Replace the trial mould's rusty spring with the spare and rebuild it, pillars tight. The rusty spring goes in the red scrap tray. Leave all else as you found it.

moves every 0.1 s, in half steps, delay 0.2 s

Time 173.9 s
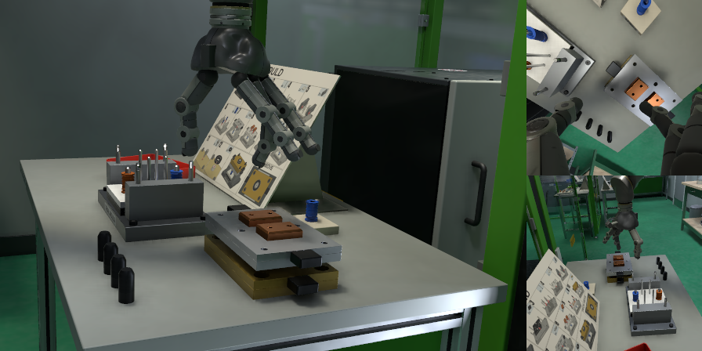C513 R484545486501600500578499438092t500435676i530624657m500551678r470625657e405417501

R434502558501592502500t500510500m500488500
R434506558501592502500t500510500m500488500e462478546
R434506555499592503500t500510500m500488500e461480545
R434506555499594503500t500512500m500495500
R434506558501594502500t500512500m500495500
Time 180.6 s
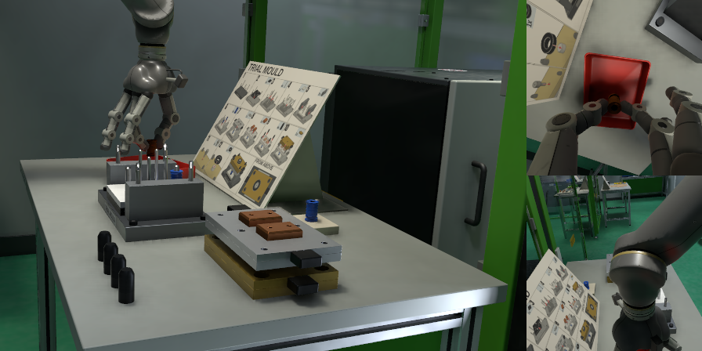C513 R440565596500600500435500424017t500479675i530594677m500519678r470596676e375428565

hold
Ri500501499
R500502500
R500516500
R500534500
R500548500
R500550500
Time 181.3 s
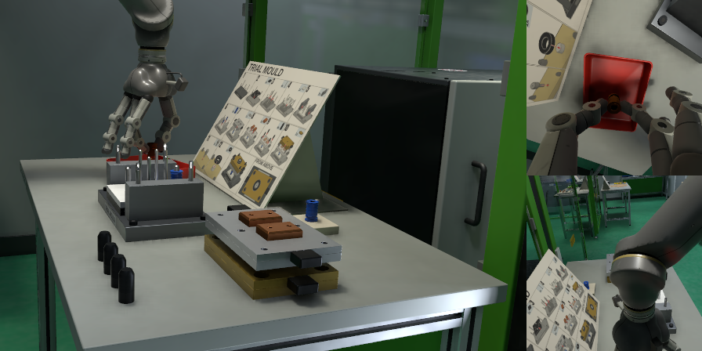C513 R440569596500600500435500424017t500478676i530594676m500519678r470594677e376430567

R499538498t500509497m500484494r500500499
R499524498t500511496m500481493
R500510500t500513495m500478491
Rm500479491
R500500500
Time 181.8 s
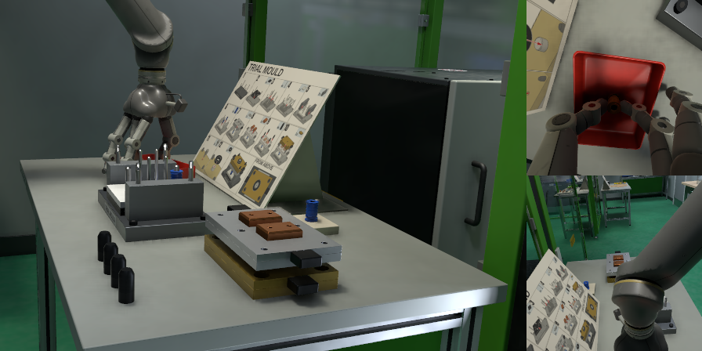C513 R440578596500600500435500424017t500478676i530595676m500518678r470594676e379436569

Rt500510496i500499500m500482493r500500501
Rt500506498m500489496
Rt500502499i500501500m500496499r500499500
Rt500499500i500501500m500501500r500499500
Rt500498500m500502500r500500499
R500498500t500497500m500503500
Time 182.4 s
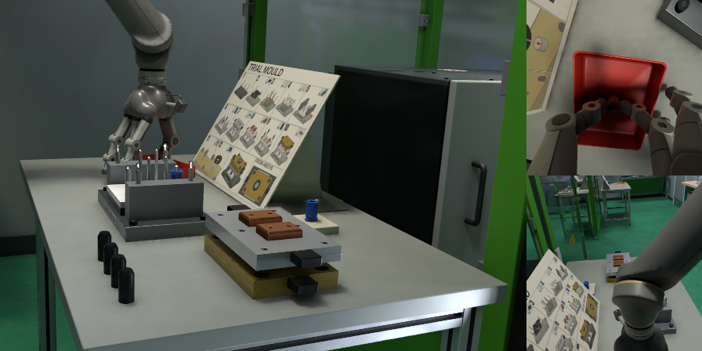C513 R440578596500600500435500424018t500477676i530595676m500519678r470593677e379436569

R499484498t500496500m500504500
R501464497t500494500i500514492m500507500r500515492e495476482
R510438492t500496500i500520489r500519490e493464474
R523420480501502502500t500498500i500520488m500503500r500523486
R545420461501504502500i500516489r500516490
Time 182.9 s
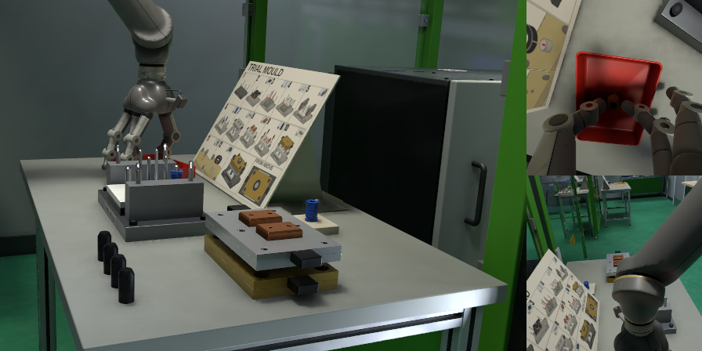C513 R441570595500600500435500424032t500471676i530606670m500526679r470605670e378431566

R566432442500506500500i500511491r500512491
R581446432498510501500
R585458427498514501500i500504497r500503497
R587462426500516500500r500502498
R588464424500520500500i500501499
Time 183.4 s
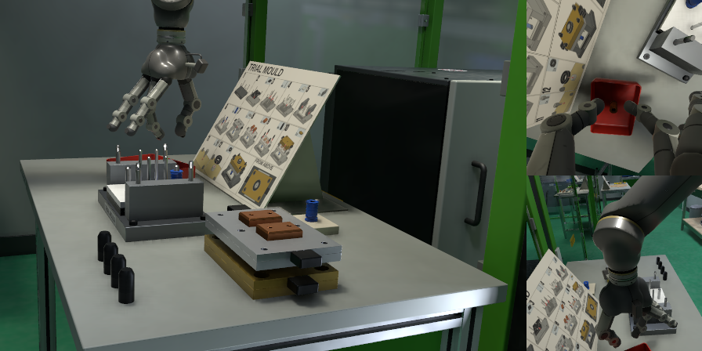C513 R459553580500600500429500430033t500471676i530624658m500527679r470623658e383424556

R586464425500524500500
R587464426500526500500
R587466426500530500500
R588468424500532500500
R588472424500528500500
